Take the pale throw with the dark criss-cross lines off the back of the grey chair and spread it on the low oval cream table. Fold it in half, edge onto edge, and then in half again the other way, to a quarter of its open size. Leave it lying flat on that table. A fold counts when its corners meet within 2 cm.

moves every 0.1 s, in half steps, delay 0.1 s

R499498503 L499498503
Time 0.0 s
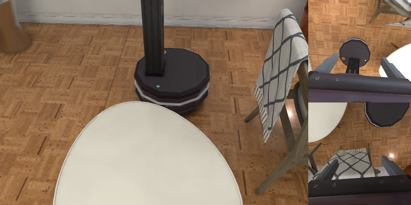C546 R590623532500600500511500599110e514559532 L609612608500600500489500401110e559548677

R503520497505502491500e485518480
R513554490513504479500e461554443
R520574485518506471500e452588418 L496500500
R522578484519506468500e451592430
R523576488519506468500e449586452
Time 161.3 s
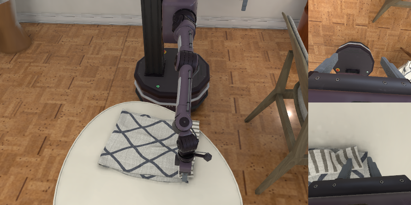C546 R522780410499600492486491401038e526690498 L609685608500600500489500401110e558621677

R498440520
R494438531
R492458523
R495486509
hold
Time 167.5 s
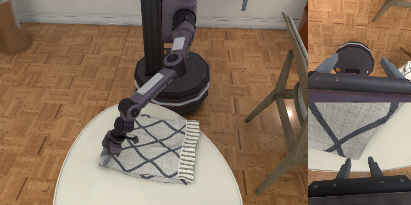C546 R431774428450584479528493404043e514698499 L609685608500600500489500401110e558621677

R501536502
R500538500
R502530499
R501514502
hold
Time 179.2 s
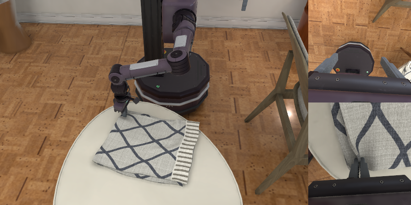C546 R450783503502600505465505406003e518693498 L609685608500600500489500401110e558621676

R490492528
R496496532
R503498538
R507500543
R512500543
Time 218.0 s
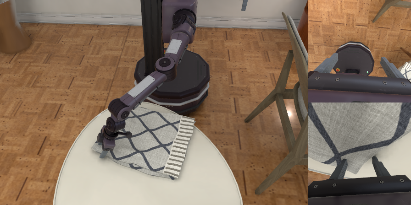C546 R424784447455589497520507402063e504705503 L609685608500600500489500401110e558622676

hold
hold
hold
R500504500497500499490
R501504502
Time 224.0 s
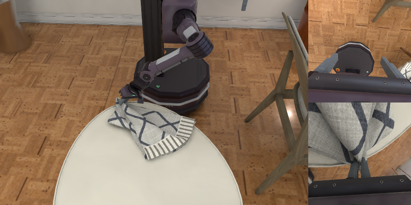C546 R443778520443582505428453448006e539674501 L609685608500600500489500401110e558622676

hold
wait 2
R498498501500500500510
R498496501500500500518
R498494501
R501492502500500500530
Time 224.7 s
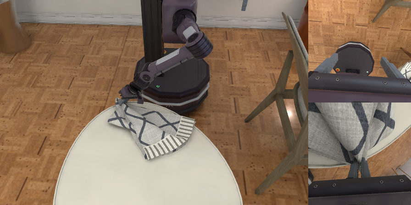C546 R443778520443582505428453448008e539673501 L609685608500600500489500401110e558622676

R501494502
R498494501
hold
hold
hold
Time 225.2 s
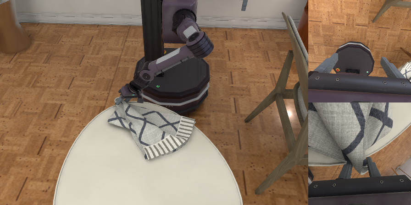C546 R443777520443582505429453448036e540673501 L609685608500600500489500401110e558622676

R517480499
R534460499
R538442497
R533432497
R530436489503494497500
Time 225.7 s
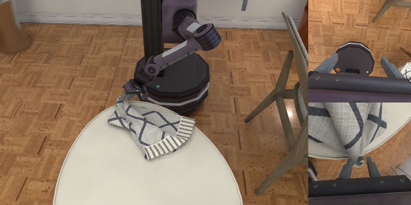C546 R451765519443582505429453448036e551663508 L609685608500600500489500401110e558622676

R528448479506488493505
R525470468509480490500
R524488459512474486508e515496509
R524496455512470486500
R525496457512470486504
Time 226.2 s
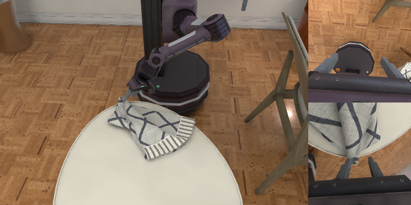C546 R458757509450587501437465430044e558659513 L609685608500600500489500401110e558622676

R525496457512472486500
R524496455512472486503
R524498453513470486500
R525500452513470486503
R524502449512470486500
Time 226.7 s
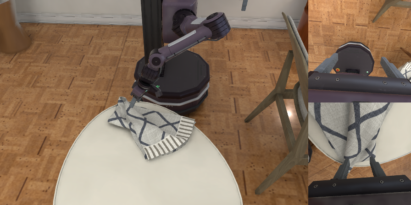C546 R466757496462592500457482412054e557658513 L609685608500600500489500401110e558622676

R524504444512470486500
R525508442512472486500
R526510439512472486500
R527512434512470486500
R525514431512470486500
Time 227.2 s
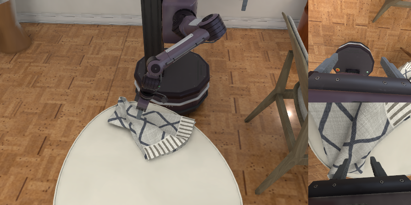C546 R473759479474597502482497402054e551659510 L609685608500600500489500401110e558622676

R525516426512472486500
R526518424512472486500
R526520422512470486500
R525522420511470485500
R525522420511470485500
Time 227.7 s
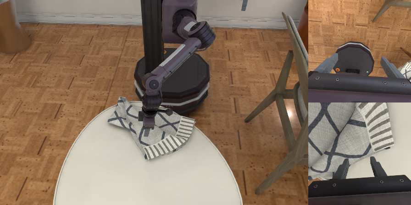C546 R480765457486599509511510401054e538665504 L609685608500600500489500401110e558622676

R523520425512472486500
R517512443509480490500
R511508460504486494500
R509504470502488495500
R510506472502490495500
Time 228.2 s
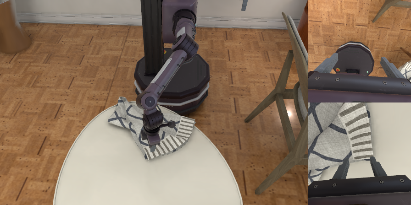C546 R485769442492599515531516406054e522676500 L609685608500600500489500401110e558622677

R510508472502490495500
R507504480503492497500
R503500492
R499498498
hold
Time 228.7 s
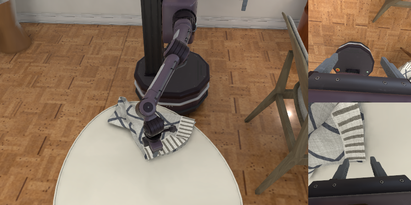C546 R486770438494598516536518408054e515680500 L609685608500600500489500401110e558622677

hold
R497504503497516499503
R493508503497530499500e491486504
R492510501496536500500
R493510503496536500503
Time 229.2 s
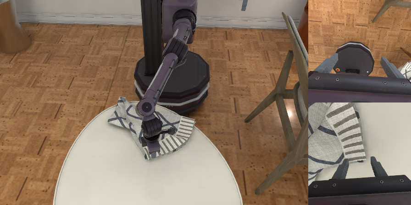C546 R485772438497599515518516403057e514678501 L609685608500600500489500401110e558621677

R490510502496536502500
R492508501496536502500
R492510501496536500500
R490510502496536500503
R492510501496536500500
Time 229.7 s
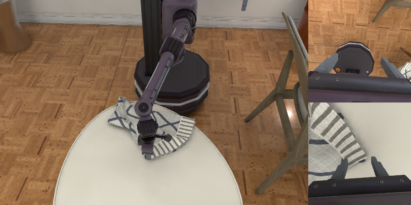C546 R483776438502599512484512402062e510677502 L609685608500600500489500401110e558622677

R492512501497534499500
R492518501497526499500
R496524502498518501500
R499532503498510501500
R498534501e488520498
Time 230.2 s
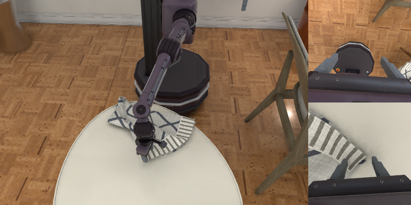C546 R481782438504599510462511408062e507679502 L609685608500600500489500401110e558622677

R500522500
hold
hold
hold
R501504502500500500490
hold
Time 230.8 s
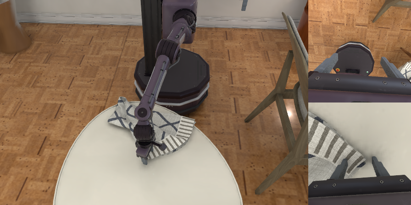C546 R481785438504599510462510408062e506681503 L609685608500600500489500401110e558621676

hold
hold
R501502502
hold
R501502502498500501489
R502502504
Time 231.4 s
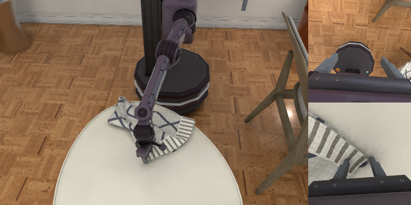C546 R481785438504599510462511408046e506680503 L609685608500600500489500401110e558621676

R502504504500500500490
R502504504
R502504504498498501490
R502504504498498501490
R502504504498500501490
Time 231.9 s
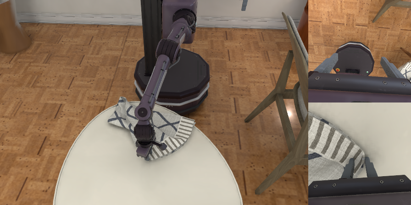C546 R482784439504599510462511408023e507680503 L609685608500600500489500401110e558621676

R502504506498500501490
R502504504498500501492
R502504506499500498492
R502504506
R502504506
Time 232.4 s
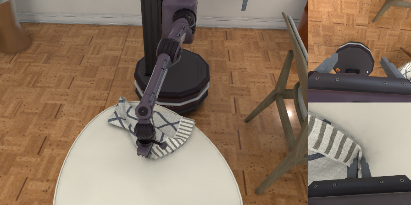C546 R482784440505599509462511408007e507678503 L609685608500600500489500401110e558621676

R502504506
R502504506
hold
hold
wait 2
R507478510497504503500
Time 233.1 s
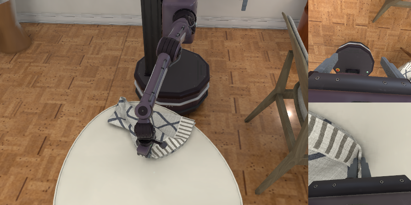C546 R482784440504599509462510408007e507678503 L609685608500600500489500401110e558621676

R513450516492510508500
R519434520489512511500e535414522
R528432525489514511500e537414530
R536434533488518512500e548414536
R544440542485522515500
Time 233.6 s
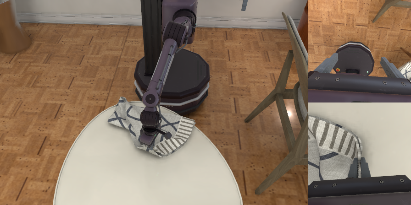C546 R487770445496600501452499412006e518655510 L609685608500600500489500401110e558622676

R552448552482524519500
R555454559482524519500
R545464550487520514500
R527480532491512508500
R518492521493508505500
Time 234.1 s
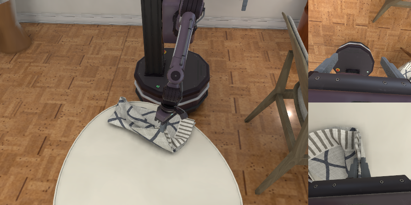C546 R500758458480597487437477426006e533637524 L609685608500600500489500401110e558621676

R516494517495508504500e495488513
R516494517495508504500e465486515
R515494515493508505500e426492514
R516492517494508507500e385506510
R529496531491512510500e406512505
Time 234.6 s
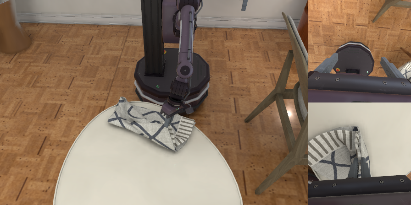C546 R505756463474595483433470432006e517635528 L609685608500600500489500401110e558621676

R543502545487518514500e477508497
R549514549485522517500e534504483
R549528549485522517500e553514467
R548542547485520515500e553532451
R547548543483520516500
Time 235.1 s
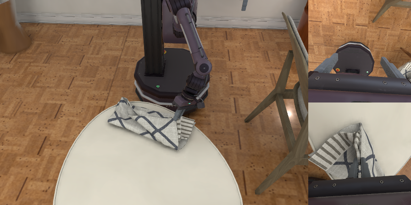C546 R518760474458588478428452450006e522639523 L609685608500600500489500401110e558621676

R547550543483522516500
R547550543485520515500
R530532529491514508500
R509512511
hold
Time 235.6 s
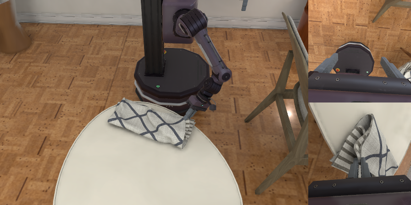C546 R528772484444579475428439468006e532652510 L609685608500600500489500401110e558621677

R501498502500500500500
hold
hold
R510512509
R521528515
